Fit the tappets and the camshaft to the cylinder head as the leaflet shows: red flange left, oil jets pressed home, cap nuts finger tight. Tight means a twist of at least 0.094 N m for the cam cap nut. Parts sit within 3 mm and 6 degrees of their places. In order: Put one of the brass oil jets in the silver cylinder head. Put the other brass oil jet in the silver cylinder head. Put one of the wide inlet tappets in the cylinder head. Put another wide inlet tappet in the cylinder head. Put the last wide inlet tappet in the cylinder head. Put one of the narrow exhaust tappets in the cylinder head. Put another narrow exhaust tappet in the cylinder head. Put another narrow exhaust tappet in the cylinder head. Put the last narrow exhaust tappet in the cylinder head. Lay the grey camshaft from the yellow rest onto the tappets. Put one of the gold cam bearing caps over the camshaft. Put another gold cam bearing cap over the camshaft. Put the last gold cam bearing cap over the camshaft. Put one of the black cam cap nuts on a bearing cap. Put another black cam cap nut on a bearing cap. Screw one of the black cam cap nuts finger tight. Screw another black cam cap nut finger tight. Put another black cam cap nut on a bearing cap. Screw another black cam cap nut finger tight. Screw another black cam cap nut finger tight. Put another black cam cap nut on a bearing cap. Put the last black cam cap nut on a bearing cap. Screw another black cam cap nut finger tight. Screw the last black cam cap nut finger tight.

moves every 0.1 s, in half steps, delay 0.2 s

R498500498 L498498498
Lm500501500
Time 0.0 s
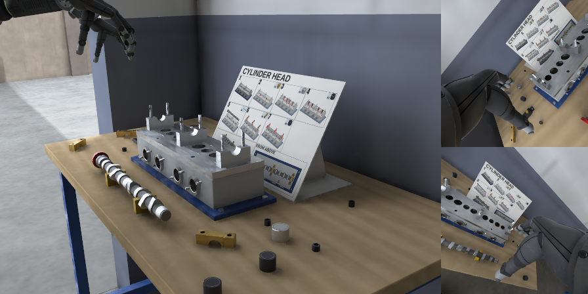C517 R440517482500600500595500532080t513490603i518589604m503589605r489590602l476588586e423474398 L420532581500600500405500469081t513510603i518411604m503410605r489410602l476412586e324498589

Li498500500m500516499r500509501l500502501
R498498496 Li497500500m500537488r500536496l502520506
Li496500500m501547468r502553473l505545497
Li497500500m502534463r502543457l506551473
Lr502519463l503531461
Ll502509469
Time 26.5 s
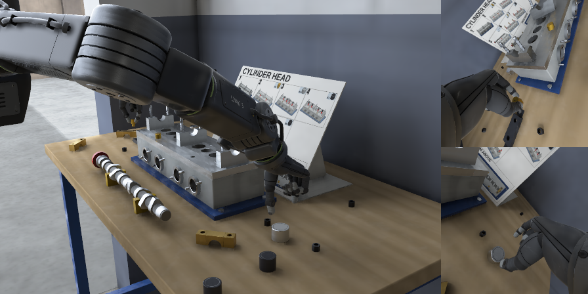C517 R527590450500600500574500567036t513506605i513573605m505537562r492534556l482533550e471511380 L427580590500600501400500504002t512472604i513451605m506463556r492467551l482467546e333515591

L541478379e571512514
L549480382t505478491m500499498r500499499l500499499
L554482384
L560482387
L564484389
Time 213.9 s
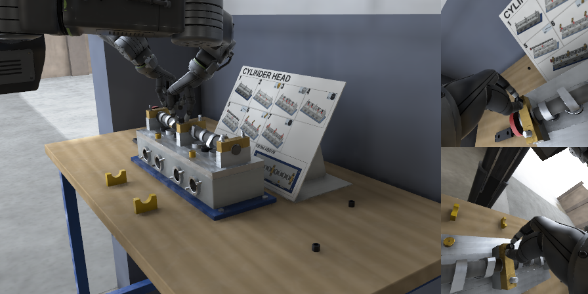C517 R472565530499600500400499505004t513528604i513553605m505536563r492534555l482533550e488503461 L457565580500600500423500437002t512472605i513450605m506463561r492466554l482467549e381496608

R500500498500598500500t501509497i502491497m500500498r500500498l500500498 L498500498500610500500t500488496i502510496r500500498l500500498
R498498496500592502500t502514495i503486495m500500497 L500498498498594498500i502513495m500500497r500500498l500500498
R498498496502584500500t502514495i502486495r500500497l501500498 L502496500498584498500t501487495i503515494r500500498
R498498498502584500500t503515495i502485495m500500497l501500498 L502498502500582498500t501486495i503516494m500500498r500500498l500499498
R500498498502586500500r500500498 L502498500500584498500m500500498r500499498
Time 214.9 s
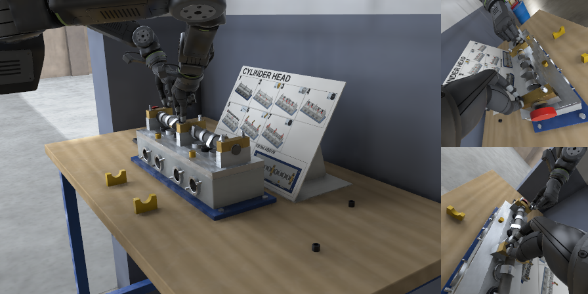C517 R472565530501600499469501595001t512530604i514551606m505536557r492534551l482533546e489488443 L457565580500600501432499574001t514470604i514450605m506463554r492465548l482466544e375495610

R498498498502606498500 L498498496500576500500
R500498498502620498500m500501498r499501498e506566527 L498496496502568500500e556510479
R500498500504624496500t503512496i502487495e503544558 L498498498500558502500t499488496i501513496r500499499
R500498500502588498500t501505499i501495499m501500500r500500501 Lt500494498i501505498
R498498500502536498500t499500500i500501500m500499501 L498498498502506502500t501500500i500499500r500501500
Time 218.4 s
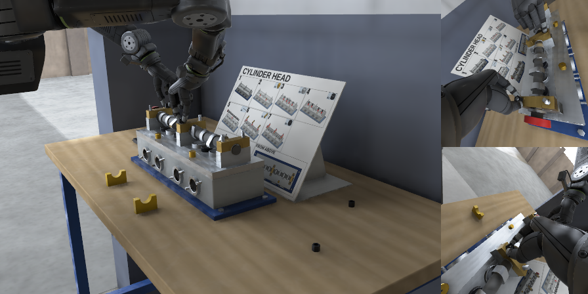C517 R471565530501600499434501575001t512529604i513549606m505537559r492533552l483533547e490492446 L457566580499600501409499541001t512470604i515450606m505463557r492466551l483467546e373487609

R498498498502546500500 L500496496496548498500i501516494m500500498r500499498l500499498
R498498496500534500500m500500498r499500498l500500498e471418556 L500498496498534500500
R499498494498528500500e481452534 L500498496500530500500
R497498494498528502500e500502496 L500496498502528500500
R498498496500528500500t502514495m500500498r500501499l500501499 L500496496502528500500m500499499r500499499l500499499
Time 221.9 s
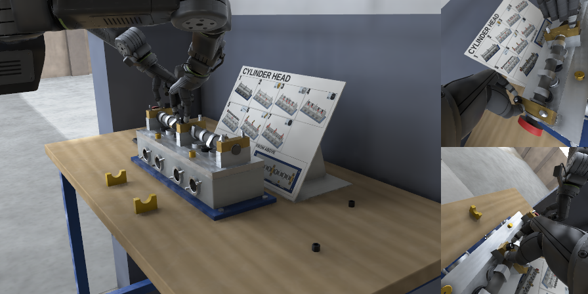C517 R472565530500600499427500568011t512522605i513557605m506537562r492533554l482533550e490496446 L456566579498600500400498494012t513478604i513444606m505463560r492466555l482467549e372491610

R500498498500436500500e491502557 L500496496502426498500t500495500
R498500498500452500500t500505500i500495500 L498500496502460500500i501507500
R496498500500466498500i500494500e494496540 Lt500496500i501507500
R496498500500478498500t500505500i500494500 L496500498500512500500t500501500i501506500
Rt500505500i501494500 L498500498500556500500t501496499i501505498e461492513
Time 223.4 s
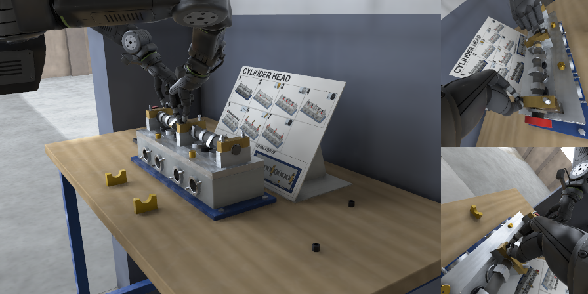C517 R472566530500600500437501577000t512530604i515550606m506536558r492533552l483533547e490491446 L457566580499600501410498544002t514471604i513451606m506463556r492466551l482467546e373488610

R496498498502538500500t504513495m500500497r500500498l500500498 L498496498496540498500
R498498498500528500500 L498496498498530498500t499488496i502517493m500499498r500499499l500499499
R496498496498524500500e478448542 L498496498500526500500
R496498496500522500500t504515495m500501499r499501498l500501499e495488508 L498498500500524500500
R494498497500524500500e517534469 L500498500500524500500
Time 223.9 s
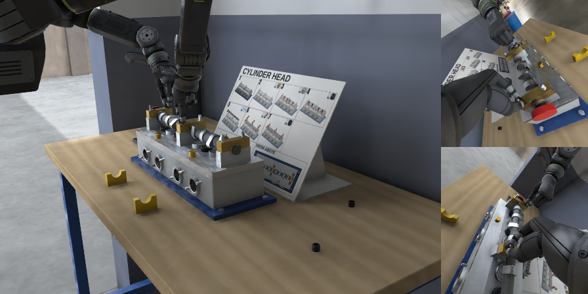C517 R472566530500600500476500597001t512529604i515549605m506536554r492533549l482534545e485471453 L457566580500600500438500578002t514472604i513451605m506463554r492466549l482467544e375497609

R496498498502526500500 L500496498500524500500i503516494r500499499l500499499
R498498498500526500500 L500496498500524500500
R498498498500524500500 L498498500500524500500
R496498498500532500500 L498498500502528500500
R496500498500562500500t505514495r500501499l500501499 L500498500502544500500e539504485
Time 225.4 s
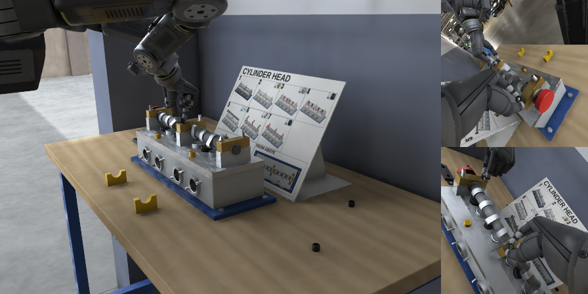C517 R472566530500600499551501586005t512527605i515552606m506537553r492535547l482536543e489489448 L457566580499600501473499596006t514473604i513448606m506462553r492465547l482465542e383500607

R500494502504442500500i498503500r500501504l501498504 L498496498498442498500m500503505r500501503l500502505
R500496500502460502500i498501500m500500505r500500505l500499502 L498498498498460498500i500499500m500500504r500501505l500501503e494474499
R498498498500466502500m500499504l501498503e479436552 L498500498500466500500i500501500m500500504
R500498500500468500500r500499504 L498498498500468500500r500501504l501500501
R500498500502468498500m499500502r500500502l501499502 L496498498500468500500m500501503r500500502
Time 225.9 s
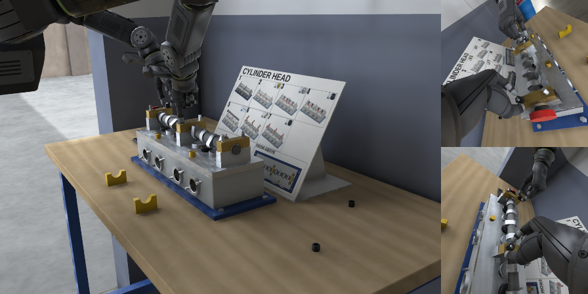C517 R471566530500600500491500600011t512523605i513557606m506537558r492535551l482534546e487477449 L457565580500600500421500562011t513477604i512442605m506464558r492466551l481467547e373493610

R498498500502466498500r500500502e522578456 L498498496500466500500t499500500m500500502r500500502l500500501
R498500496500452500500m500500501l500500501e527618442 L499498494500452500500l500500501e500490498
R499500492500436502500 L499498494500436500500l500500501
R501500494500422502500 L498498496500422500500m499499501l500500502
R498498498502406500500l500501501 L498498500500406498500
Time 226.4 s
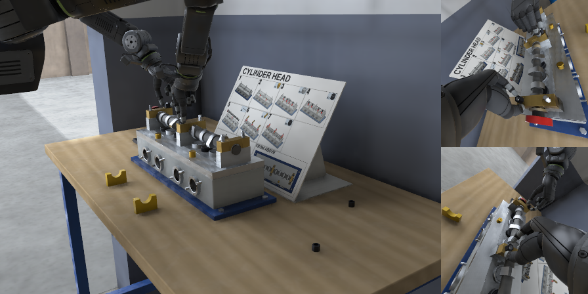C517 R471565531501600500463501593011t512523605i513557606m505537562r492534555l482532549e488483447 L457566580500600500407500537011t513477604i512443605m506464561r492466555l482467548e373487609

R496498500502394500500 L500498502502390498500
R496498500502400502500e496536570 L500498502502382496500
R498500500500414502500e493512574 L502496500502386496500t500498500i500502500e568524486
R500500498500432500500 L500496498502416498500t500496500i500505500
R500498498500446498500 L500496496502452500500e545494486
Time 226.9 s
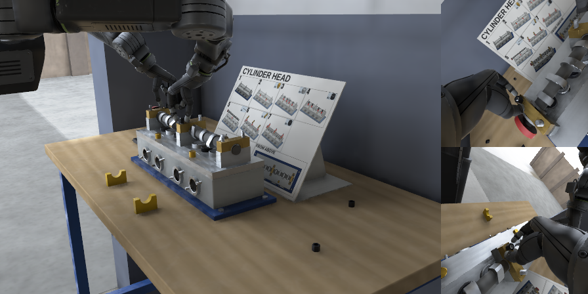C517 R471565530500600500411500546011t512523605i513557606m505536562r492534556l482533550e489500451 L457566580499600500407499464011t512477604i513443605m505464562r492466556l482467550e375495610

R496498498500468498500e494514528 L496500496502480500500t500497500i500505500
Re497522514 Lt500497500i500505500
R498500498500496498500t500504500i500495500e498530500 L496500498500498500500t500501500i500505500
R500500498500494498500t500506500i500494500e498518504 Lt500501500i500503500
R500500498500490500500i500493500e497504512 L500498498500510502500t501495499i501507498r500500499
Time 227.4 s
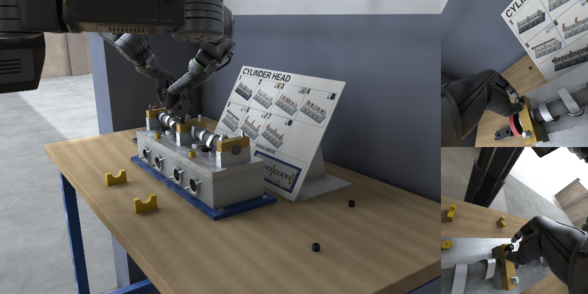C517 R471565530499600500401499510011t512523605i513557606m505536562r492534556l482533550e488502460 L457565580501600500428501431005t512474604i513449606m505464562r492466556l482467550e383495607

R498500498500490500500t500505500i501493500e497496512 L498500498500548502500t501488497i502512495m500500497r500500497l501500498
R498498498500504500500t500505500i500498499e500492500 L498500500500588500500t501490497i502511496
R498498498500546498500t500503499i501494498e507488466 L496500500500614500500t501489497i502511496
R498500498498584498500t501509497i502488496m500500499r500500498l500500499 L496498498500620500500t501488497i502512496m500500497r500500498l500500498
R500500496500596500500t502514494i503484494m500500497l500500498 L498498498498606500500t500487496i502514495r500500498
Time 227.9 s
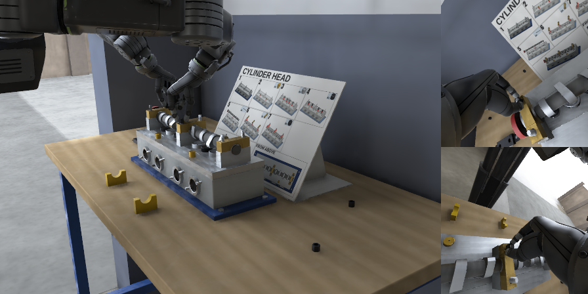C517 R472565530499600500400499506003t512528605i513551607m505536562r492534556l482533550e488503460 L457566580499600500413499451002t513472604i513452605m505463560r492466553l482467548e378494609

R500498496502590502500t502516494i503483494r500500497l501500498 L498498498498592498500i503516494m500500497r500500498l500500498
R500498498502584502500m500500497l501500498 L500498502498580498500r500500498l500500498e509474495
R500498498502582500500t503514495m500500497r500500498l501500498e502464456 L502498502500580498500m500500498r500500498e508488497
R498498498500584498500t504514495i502483493r500500498l500500498 L502498500500582498500m500500498r499500498l500499498e508548503
R500498498500584498500m500500497r500500498l500500498 L500498498498584498500
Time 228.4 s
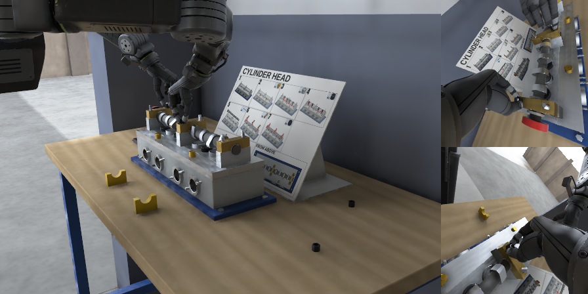C517 R472566530500600499425500566001t511530604i514550606m506536559r492534553l483533548e490500446 L457566580499600500404499530001t512471604i514450606m505463556r492466550l482467546e373486609

R500498498502582500500 L498498500496582500500t501487495i501516493m500500498r500499498
R498498498502578500500m500500498r500500498l500500498e493440509 L498498500498580500500
R496500496502576502500m500500498r500500498e495466512 L500498498498578500500e545530488
R496500496500586500500e503542490 L500498498500576500500t500488496i503516494m500499499r500499499l500499499
R498500498500604500500 L500498498500576500500
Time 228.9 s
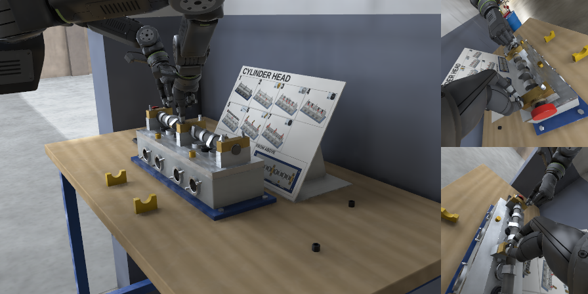C517 R472566530500600499480501598001t514530604i513550606m506537555r492534550l482533545e489486443 L457565580500600500441499581001t514471604i513450606m505463554r492465548l482466544e376497609

R500498498502620498500m500501499r500501499l500501499e507580517 L500498498500570500500
R500498498502624496500e503548556 L498498498500560500500
R498498500502594496500 L498498500500540500500
R498498500502552496500
Rt501514495i503484494r499501499l500501499e498500520
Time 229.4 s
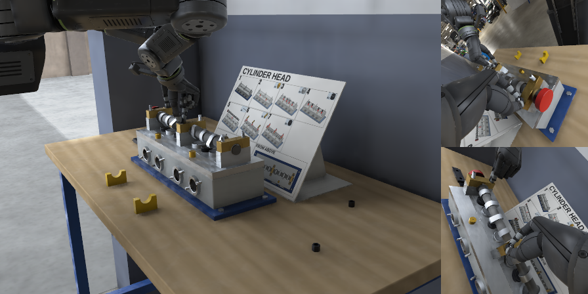C517 R472566530499600499557502582001t513530604i513550606m506538553r492534548l482534543e490496446 L457565580501600500493500600002t514471604i514451606m505462553r492465547l482465543e387500605

hold
hold
R498498498500494500500t502513496i502486495 L500498498500494500500t499488496i502515494r499499500
R498498498500482500500t501506498i501493498 L500498498500484500500t500495499i501507498r500499500
R498500498500448500500t500499500i499500500 L498500500502450500500t500501500i500499500r500501500
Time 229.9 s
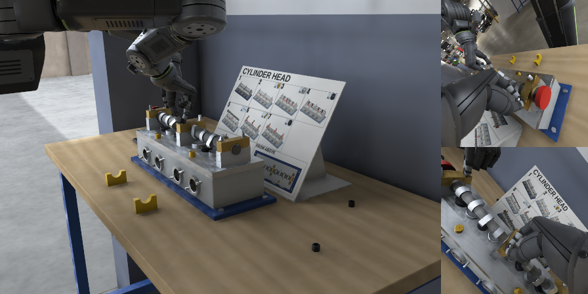C517 R472565530500600500574500567002t513529604i514549606m506538553r491535547l482535542e489497451 L457565580500600500501500600002t514471604i514451606m505462553r492465547l482465543e389500604

R498500498500414502500i500501500e500472450 L498500500502414500500r500501500e440484525
R498500498500392502500t500498500i500501500 L498498500500390500500t500502500i500498500
R496498498500386502500t500498500i500501500e496430482 L496498500498386498500t500502500i500499500
R498496498502400500500t500496500i500502499 L496498498498402498500t501504500i500497500
R500494498504420500500t500496500i500504499m500500502r500500503l500499501 L496496498498420498500t500505500i499495499m500502503r500500501l500501503
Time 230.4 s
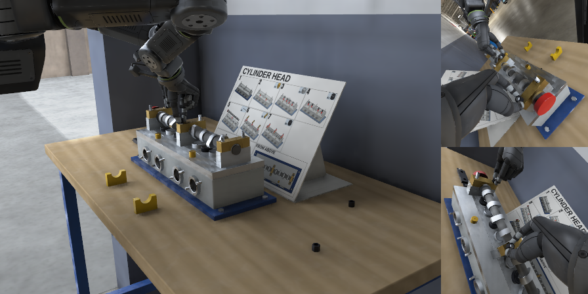C517 R471566530500600499536501593005t513527604i514553606m506538553r491535547l482535542e490493443 L457566580499600501457498590006t514473604i514448606m505462553r492465547l482465543e380498608

R504496500504436500500i499504499m500499506r500499503l500498505e492456527 L498498496498432498500t499502500i499496499m500501503r500501505l500501502e494448497
R504496502502440500500i499502500m500498506r500499506l500499503e502524498 L498498496500436498500t499501500i499498499m500501506r500501504l501502505e502454496
R502498500500434500500m500499506l500500504 L496498496500434500500m500499504l500500503e496472498
R498498496500426502500r500499504l501500503 L499498494500428500500i500501500m500500503r500500504l500500503
R496498496502418502500i500499500r500500502l501499503 L498498496500420500500m500500502
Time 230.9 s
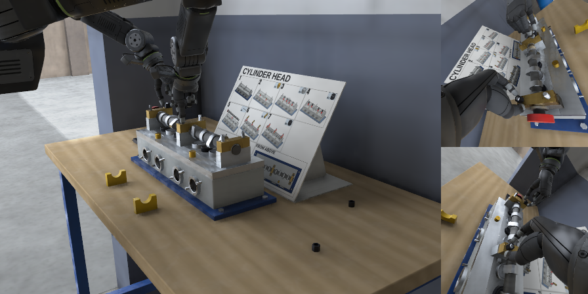C517 R472566530500600499473501596011t513523604i513557605m506536558r491534551l481533546e488482446 L457566580500600501411499545012t513477604i513443605m505464556r492466551l482466546e374488609

R496498498502404502500m499501501r500500502l501499502 L500498498500404498500m500500502r500500503
R496498500502394502500 L500496502500390496500m500500502r500500502l500500501
R496498500502400502500m500500501e496530570 L502496502500382496500m500500502e551534490
R498498500500416500500 L502496500502388496500t500497500i500502500m500500502l501501501
R500500498500434498500e492500564 L500496498502420498500t500495500i500504500
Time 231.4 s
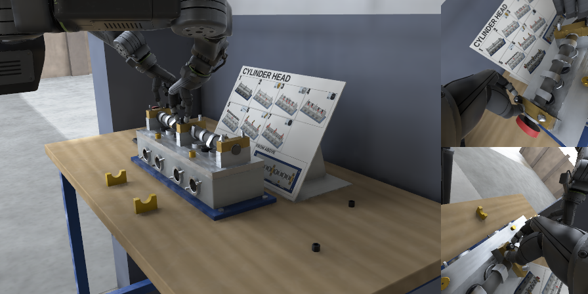C517 R472565530500600500418500558011t513523604i513556606m505537562r491534556l482533550e490499448 L456566580499600500402499480011t513478604i513444605m505464560r492466555l482466549e373492610

R498500498500448498500t500503500i500496500 L498498496502454500500i500504500
R498498498500464498500t499505500i500494500e493492536 Lt499496500i500504500
R496498500500476500500i500494500 L496500498502504500500t500501500i500504500
Rt500505500i501494500 L498500500502546500500i500505500
R498502498498506500500t500504500i500498500 L498502498500588500500i500505500
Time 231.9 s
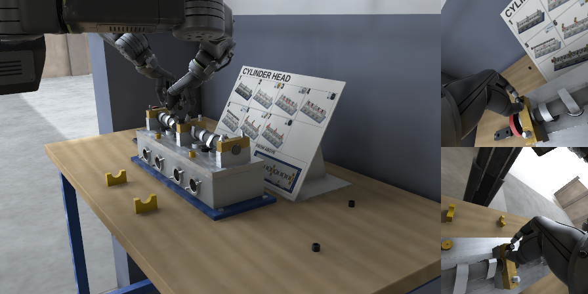C517 R472565530500600501400500510007t513525604i513553606m506536562r491534556l482533550e488500460 L457565580500600500428500431006t513474605i513448605m505464562r492466556l482467550e383496607

R500500498498548498500t501503499i501495498e507488464 L498498498500616500500t500495499i500503499
R498500498500584498500t501508497i502490496m500500498r500500498l500500499 L496498498500620500500t501489497i502508496m500500498r500500498l500500499e455464508
R498498496500596500500t501512495i503484494m500500497l500500498 L496496498498608500500t501484495i502514494m500500497l500500498
R501496494502592500500t501514495i502485494r500500497l501500498e506476436 L500494498498594498500t501487496i503516494r500500497e496466498
R500496496502586500500t503514495m500500497l501500498 L502494500498584498500t501489497m500500497l501500498
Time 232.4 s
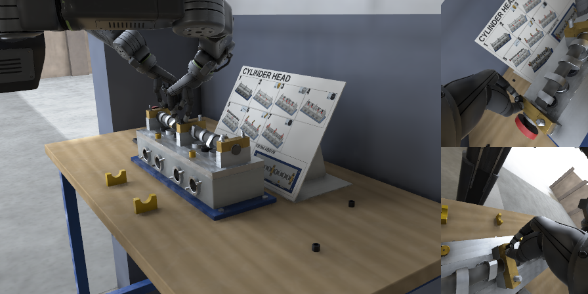C517 R471566530500600499404501529002t513528604i514550605m506536562r491534555l482533549e489498456 L457566580499600501401499487003t513472604i513450606m505464562r492466555l482467550e373492610

R500496498502584500500m500500497r500500498l501500498 L502494500500582498500r500500498l501500498
R500498498502586500500r500500498l500500498e495434484 L500494498500582498500i502515494m500500497r500500498
R500498498502582500500m500500497r500500498l500500498 L500494498498580498500t501489496i502516494r500500498l500500498
R498496498502562500500 L500496498496564498500
R498496498502542500500m500500497r500500498l500501498e476410548 L500496498496544498500i502515494m500500498r500500498l500500498
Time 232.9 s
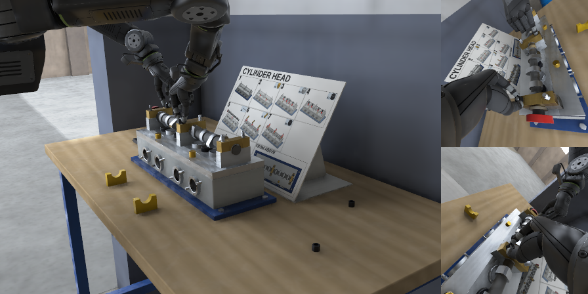C517 R472566530500600499445501584001t512530604i513550605m506536557r492534552l483533546e489489446 L457566580499600502415498553002t513471604i514450605m505463558r492466552l483467546e373490610

R498496498500530500500e471418558 L498496498498532498500
R498498496498526500500e476444544 L498494498500526500500
R496498496498524500500m500501499r500501498l500501499e493484511 L498496498500524500500t500492497i502510496m500500498r500499498l500499499
R496498496500524500500e512528473 L500496498500524500500t500491497i502511496
R496498496502526500500 L500496496500526500500t500490497i502514495m500499498
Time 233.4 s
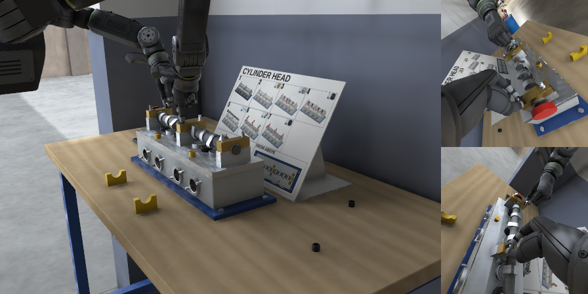C517 R472566530500600500479500598001t513529604i513549605m506537554r492534549l482534544e484469455 L457566580500600500441500580002t513471604i513450605m505463555r492467549l482467544e376497609

R498498496502526500500 L500494496500526500500t500488496i502516494r499499499l500499499
R498498498500526500500 L498496498500524500500i503515494e521502494
R498498498500536500500 L498496498500530500500
R496498496500566498500 L498496498502546500500t500490497i502511496r500499499
R498498496500598498500e512574499 L498496498502560500500t500492497i501510496
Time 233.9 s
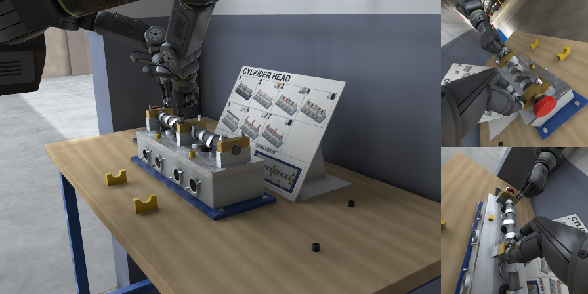C517 R472566530499600500498500600002t513529604i513549605m506538553r492534548l482534543e487479447 L457566580500600500458500591003t513472604i513451605m505462553r491465547l482465543e379499608

R500498498502618498500 L498496498500560500500t500496499i500506498r500499500
R498498498502610498500t501508498i502490497r500501500e500530562 L498496498500546500500t500497499i501504499
Rt499502499i500498499r500501500 L498498498500522500500t500499500i501502500
R498498500500510498500t499500500i500501500r500499500 L498498498502490500500t499500500i501500500r500501500
R498498498500450500500t500499500i500502500r500499500 L498498498502446500500t500501500i500499500
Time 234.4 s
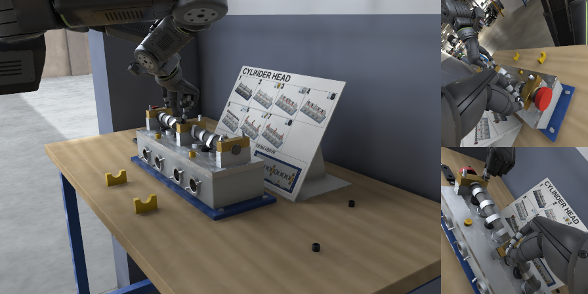C517 R472566530499600500563501577002t513529604i513549605m506538553r492535548l482534543e489492449 L457566580500600500496500600004t513472604i513450605m505462553r491464547l482465543e388501605

R498498496500410500500t501499500i500502500e500466452 L498498498502408500500t500502500e437482527
R496500496500388500500t500499500i499503500 L498498498500388500500t500503500i500498500
R498498498500390500500t500497500i499504500e491440489 L496498498498390498500t500503500i500497500
R500496500502416500500t500498500e494460497 L496498498496418498500m500500501r500500501l500500501e459468510
R500494500504444500500e488448523 L498496498496444498500t499502500i499498500m500501505r500500503l501502502
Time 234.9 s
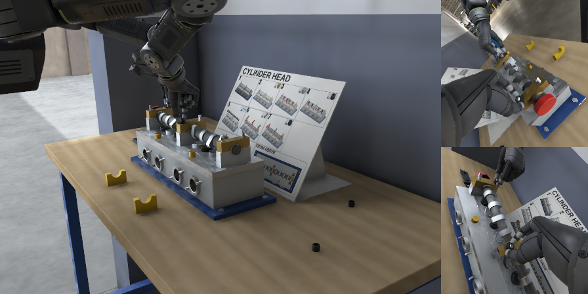C517 R471566530500600499533501594006t512526604i513553605m506538553r492534548l482534543e489487446 L457566580499600502454498589007t513474604i514447606m505462553r492465547l482465543e379498608

R498496500502462502500t500499500i500501500m500499502r500500502l500499502 L498498498498462498500m500500505r500501503l500502504
R498500496500468502500m500500504r500501504l500499504e477430556 L498500498500468498500m500501503r500501505l500501503
R500498500500470500500t500498500m500498505r500500504 L498498498500470500500t500501500m500500502
R500498502502470498500m500500506 L498498498500468500500m500500502r500500503l500499503
R498498500500468498500r500500502l500500501 L498498498500468500500m500500502
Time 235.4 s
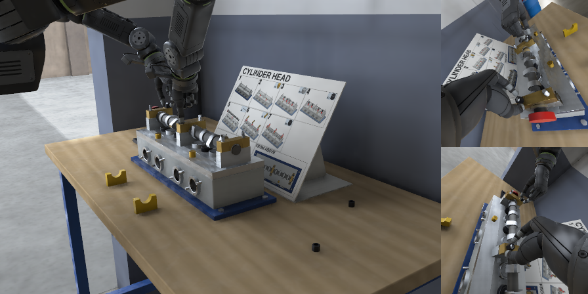C517 R471566530499600499485500599010t512524604i512556605m506537555r492534550l482534545e486474451 L457566580500600500418500557011t513477604i513444606m505463557r492466551l482467546e373492610

R499500494500456500500m499501503r500500502l500500501e527610442 L496498496502456500500m500500502r500500502l500500501e500484498
R501500492500438502500l500500501 L499498494502440502500m500500502l500500501
R501498494502424502500m500500502r500500502l500500501 L498498496500426500500
R498498498502408502500m500500501l501499502 L498498498500410498500m500500502r500500501
R496498500502396500500 L500498500500394496500
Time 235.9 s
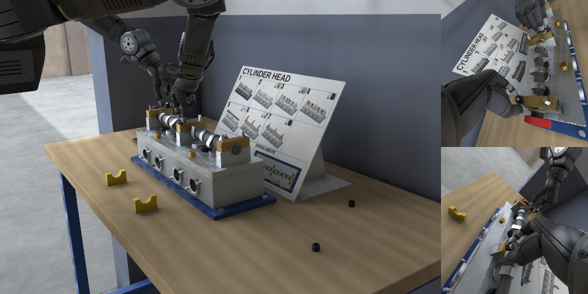C517 R472566530500600499455501590011t512523604i513557605m505537561r492534554l482533548e489487445 L457566580499600501404499529011t513477604i513444606m505463560r492466555l482466549e373487609

R496500500502398500500l500500501e496536568 L500496502500384496500l501501501
R498500500500410500500l500500501 L502496500500382496500t500499500i500503499
R498498500500428500500e492502568 L500496498502408498500t500495500i500507500
R498498498500444498500t500501500i500498500 L498498496502444500500i500506500e545508488
R498498498500460498500t500504500i500494500 L498500496502476500500t500496500i501505500
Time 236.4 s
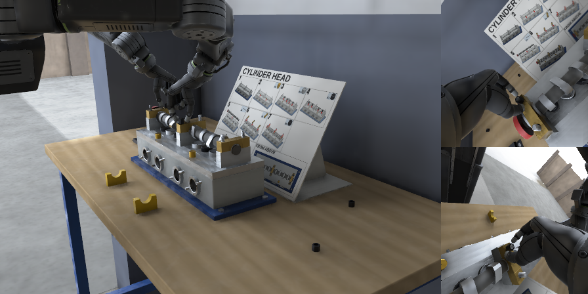C517 R472566530499600500407499536011t512523604i513557605m505537562r492534555l482533550e489500454 L457566580500600499413500451011t513477604i513445606m506463562r492466556l482467550e377495609

R498498498500474498500 L498498498502494500500i501507500
R498500498498486500500t501504500i501494500 L498500498500532502500t501496499i501505498
R498500498498496500500t501503500i501494500 L498500498500576502500t501491497i502511496m500500498r500500498l500500498
R498500500500532498500t500503500i500499499 L496500498500610502500t502485495i503515493m500500497
R500500498500576498500t500502500 L496500498500622500500r500500497l501500498e449464510
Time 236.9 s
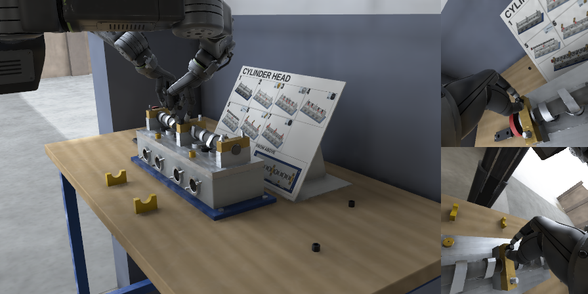C517 R472565530499600500400499506005t512526604i513551606m505537562r492534555l482532550e488499461 L457565580500600500424500435004t513473605i513451607m506463562r492466556l482467550e381496608

R500498496500596498500t500504499i501492498l500500499 L496498498500614498500m500500497l501500498
R501498494502594500500t501510497i502486496m500500497r500500498l500500498e508476432 L498498498498598498500t501488496r500500498e492468499
R498498496502586502500t502514495i503481494l501500498 L500498500498586498500m500500497r500500498l500500498e510472495
R500498498502586500500i503482493m500500497r500500498l501500498 L500498500500582498500i501516493r500500498l500500498e508510499
R500498498500588500500m500500497r500500498l501501498 L502496502500586498500e504548502
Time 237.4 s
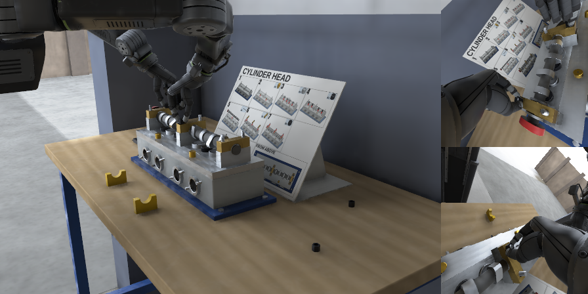C517 R472566530501600499415501553002t512529604i513550606m505537562r492534555l482533549e489497451 L457566580499600501401499514001t512471604i515451606m506463558r492466552l483467547e372490610

R500498498500588500500r500500498 L500498500498586498500t503488496m500500498r500500498l500500498
R498498498502570500500m500500497r500500498l500500498 L498496498496572498500
R498498498502550500500r500500498l500500498e475400550 L498496498496552498500
R499498494500536500500e471414556 L498496498498538500500t500488496i501516494m500499498r500499498l500499499
R497498494500530500500i503484494m500500498r500500498l500500498e483454531 L498498498500532500500
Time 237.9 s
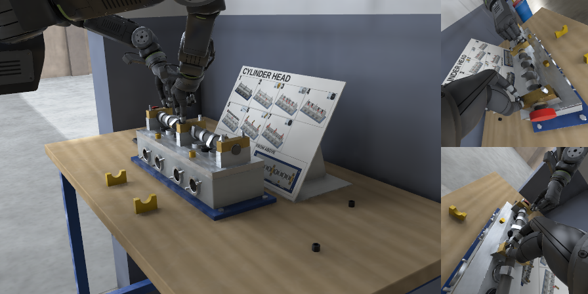C517 R472566530500600499465501594002t513529604i513549606m505537557r492534551l483533546e488481447 L457566580500600501429499570002t514471604i515451606m506463555r492467550l482467544e373497610

R496500496500530500500 L498498498500530500500
R496500496500530500500m500500498r500500498l500501499 L500498498500530500500
R500498496500532500500 L500498498500530500500
R498498496500534500500 L500498498500530500500r499499499l500499500
R496500496500558500500m500501499r499501499l500501499 L498498500502542500500
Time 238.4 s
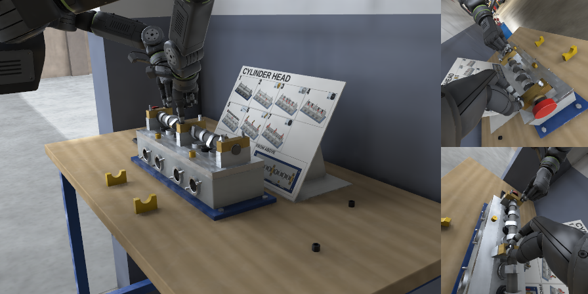C517 R471566530500600500490500599002t512529604i514549606m505537554r492534549l482533544e487476449 L457566580500600500450500587002t515471604i513451606m506462553r492466548l482466543e377500609

R498500496500588498500e511576489 L498498498502558500500e552502483
R500498496500614498500 L498498498500562500500
R500498498502622498500t505512496r500501499e501546558 L498498500500556500500
R498498498502590498500 L498498500500538500500
R498498498502548496500
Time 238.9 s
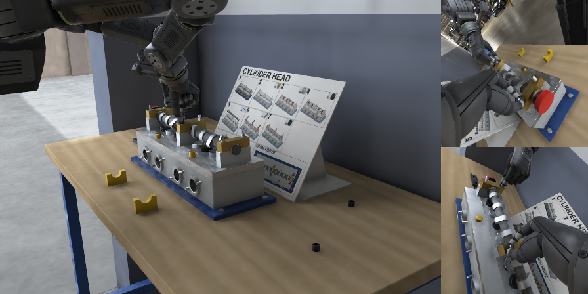C517 R471566530499600499541501591002t511529604i514549606m505538553r491535547l482535543e489490445 L457566579500600500485500599002t515471604i513451606m506462553r491465547l482465543e385501606

R498498498500516498500 Lt498488496r500499500
hold
hold
R498500498498494500500t503511496i501486494 L500498500500494500500t499490497i503514495
R496502498498482500500t501505499i500494498 L502500500500482500500t499496499i501506498
